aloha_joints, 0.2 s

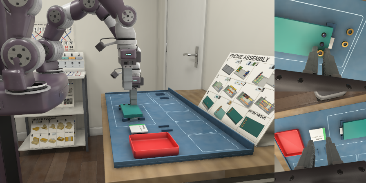R joints -2 4 19 114 0 42 2, 376 -179 173, 0 0 -100, 1 100 0, 28. L joints -20 26 32 90 0 32 20, 435 55 47, 0 0 -100, 1 100 0, 15. Torso joints 660. Base. Camera 274 -927 324, 18 96 -22, 98 -18 -1
[-0.346, 0.457, 0.554, 1.565, -0.008, 0.567, 0.342, 0.16, -0.031, 0.070, 0.334, 1.997, 0.000, 0.737, 0.039, 0.30, 0.660, 0.000, 0.000, 0.000]

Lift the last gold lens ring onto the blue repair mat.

[-0.346, 0.455, 0.552, 1.566, -0.009, 0.572, 0.343, 0.00, -0.031, 0.070, 0.334, 1.997, 0.000, 0.736, 0.039, 0.30, 0.660, 0.000, 0.000, 0.000]
